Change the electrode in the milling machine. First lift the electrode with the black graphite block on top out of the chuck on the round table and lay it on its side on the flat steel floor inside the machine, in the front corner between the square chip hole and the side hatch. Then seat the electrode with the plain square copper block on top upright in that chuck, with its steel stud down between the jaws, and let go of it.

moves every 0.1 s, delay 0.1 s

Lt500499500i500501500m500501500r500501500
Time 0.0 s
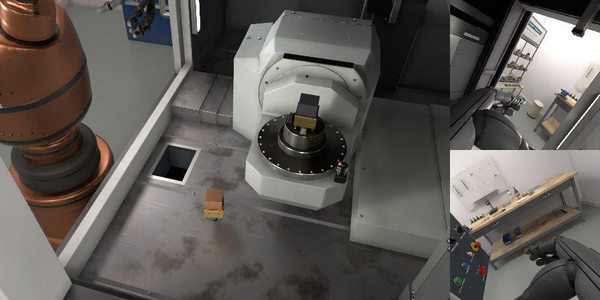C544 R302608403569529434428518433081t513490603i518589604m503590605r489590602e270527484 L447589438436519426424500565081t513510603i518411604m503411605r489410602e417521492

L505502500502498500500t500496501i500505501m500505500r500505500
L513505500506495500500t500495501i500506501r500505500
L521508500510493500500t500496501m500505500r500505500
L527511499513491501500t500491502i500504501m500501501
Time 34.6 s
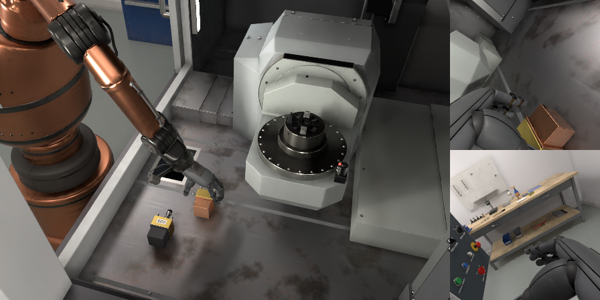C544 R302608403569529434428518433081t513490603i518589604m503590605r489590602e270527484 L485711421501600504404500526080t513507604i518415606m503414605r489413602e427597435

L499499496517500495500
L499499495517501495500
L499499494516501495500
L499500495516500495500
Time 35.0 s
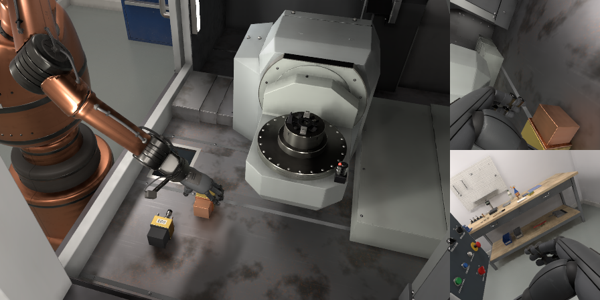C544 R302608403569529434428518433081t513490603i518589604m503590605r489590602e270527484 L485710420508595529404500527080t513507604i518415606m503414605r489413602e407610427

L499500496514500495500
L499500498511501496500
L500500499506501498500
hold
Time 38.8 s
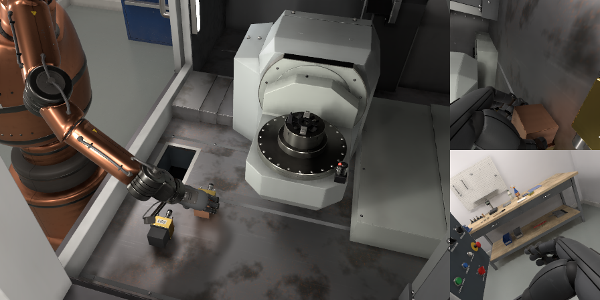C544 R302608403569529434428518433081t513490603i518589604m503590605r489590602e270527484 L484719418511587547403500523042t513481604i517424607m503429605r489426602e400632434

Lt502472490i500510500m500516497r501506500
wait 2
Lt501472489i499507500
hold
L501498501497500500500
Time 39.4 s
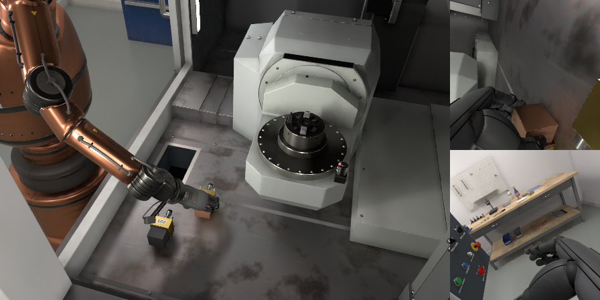C544 R302608403569529434428518433081t513490603i518589604m503590605r489590602e270527484 L484719418511588547403500523039t514480604i517429608m503429606r489426602e400632434

L502496503492500502500
L502494506487500503500
L502492508484499504500
L501491510482499504500
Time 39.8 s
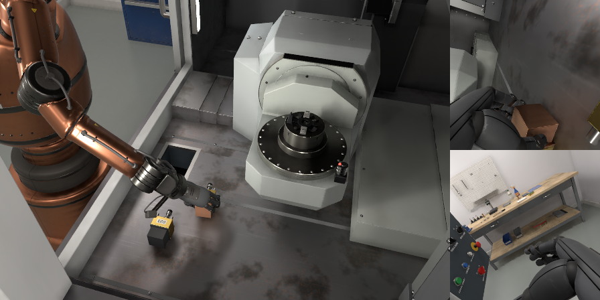C544 R303608403569529434428518433081t513490603i518589604m503590605r489590602e270527484 L484719419509593537403500524038t515479604i517427608m502429606r490426602e401626431

L500492511482500504500t499473490i500509500m502516496r500506499
L500491511482500504500
L501490510482500505500
L501488509481500505500
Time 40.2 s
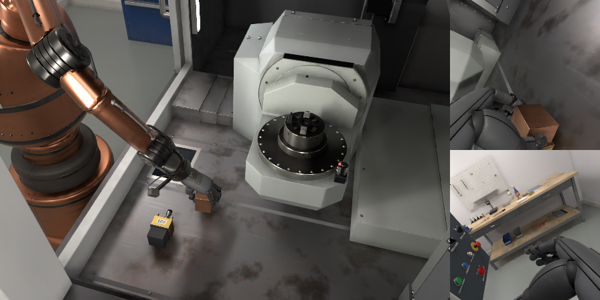C544 R302608403569529434428518433081t513490603i518589604m503590605r489590602e270527484 L485716423503599512403500523038t515480604i517428608m504430605r490427602e418605431

L502486508480500505500t498472489i500508500m500514497r501507500
L503486509480500505500
L504485510480500504500
L504486512480500504500
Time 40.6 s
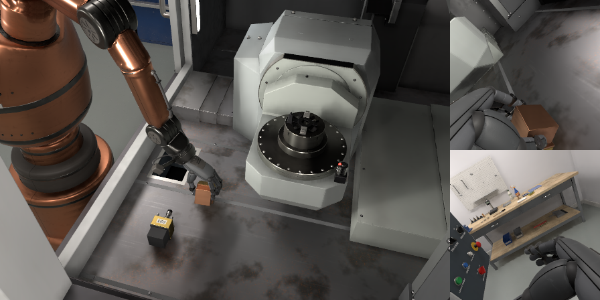C544 R303608403569529434428518433081t513490603i518589604m503590605r489590602e270527484 L485712426496599484403500523038t514480604i517428608m503430605r490427602e441594449

L505487513480500505500e526495543
L505487514481499505500e522500542
L504486515481499504500e519502542
Re500499500 L505488516481500504500e515509540
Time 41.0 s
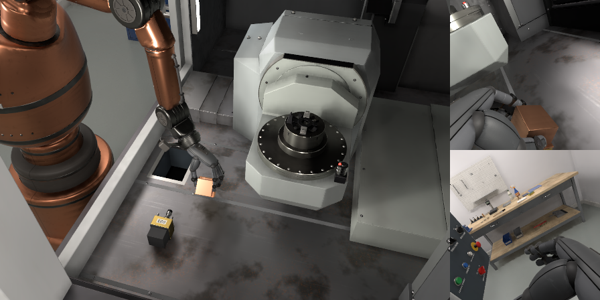C544 R303608403569529434428518433081t513490603i518589604m503590605r489590602e270527484 L486708431490590458403500523038t513480604i517428608m503430605r490426602e453593467

L505491516481500504500
L505493516481500504500
L504495516481500504500
L504497517481500504500
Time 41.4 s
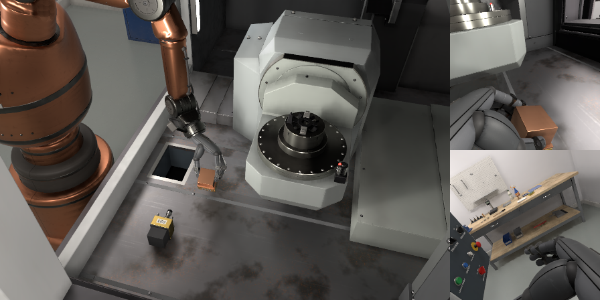C544 R303608403569529434428518433081t513490603i518589604m503590605r489590602e270527484 L488705437484574434403500523038t512480604i517428608m502429605r489426602e458598483

L504498517482500504500
L503492515485500504500
L502483510489500503500
L502476505493499501500i500507500m502515496r500507500
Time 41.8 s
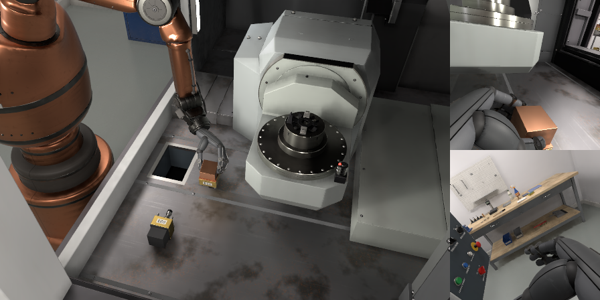C544 R303608403569529434428518433081t513490603i518589604m503590605r489590602e270527484 L490703443480553418403500523038t510480604i517428608m502429605r489426602e459607495

L501474502t508473490i500508500m502516496r499505500
L500481501
L500489501t510473490
hold
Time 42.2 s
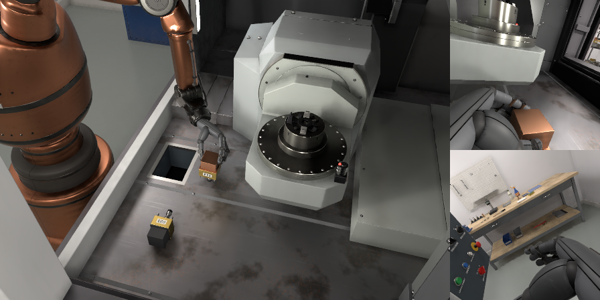C544 R303608403569529434428518433081t513490603i518589604m503590605r489590602e270527484 L490695444480548415403500522039t507479603i517428607m502429606r490428602e460601497

L500496501
Lt509470489i500511499m502519496
hold
hold
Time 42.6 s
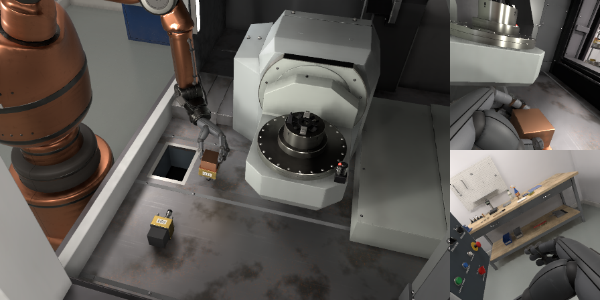C544 R303608403569530434428518433081t513490603i518589604m503590605r489590602e270527484 L490694444480548415403500522038t509480604i516428607m502429606r490429602e460601497

L499496501
hold
hold
hold
L502485501500496499500t508469487r499504500
